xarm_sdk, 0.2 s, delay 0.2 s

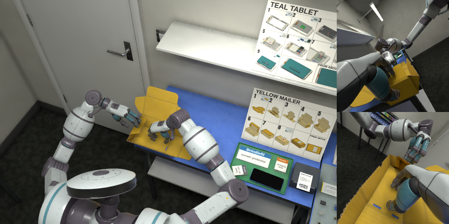R 703 19 823, 0 0 -100, 5 100 0, 45, tips 21 25 153, 30 91 154, 6 91 155. L 708 182 893, 1 -48 -88, -1 88 -48, 52, tips 21 -22 153, 30 -93 155, 6 -94 155. Base. Camera -277 -493 2487, 56 25 -79, 34 -94 -6
right.set_servo_cartesian([703.2, 19.1, 823.4, 179.8, -0.1, 176.9])
right.set_gripper_position(323)
right.move_thumb(21.3, 25.3, 153.4)
right.move_index(29.9, 91.0, 154.3)
right.move_middle(5.8, 90.8, 154.6)
left.set_servo_cartesian([707.5, 182.0, 892.8, -151.5, 0.2, -179.1])
left.set_gripper_position(368)
left.move_thumb(21.4, -22.0, 153.3)
left.move_index(29.8, -93.4, 154.7)
left.move_middle(6.3, -94.4, 154.6)
base.move(0.0, 0.0, 0.0)

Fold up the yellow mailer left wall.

right.set_servo_cartesian([704.1, 18.4, 816.0, 179.2, -0.2, 176.9])
right.set_gripper_position(349)
right.move_thumb(21.3, 21.8, 154.0)
right.move_index(29.8, 91.1, 154.3)
right.move_middle(6.0, 90.4, 155.0)
left.set_servo_cartesian([710.6, 187.9, 889.5, -150.1, 0.2, -179.8])
left.set_gripper_position(369)
left.move_thumb(21.4, -21.8, 153.3)
left.move_index(29.8, -93.4, 153.7)
left.move_middle(6.3, -94.3, 154.7)
base.move(0.0, -0.1, 0.0)
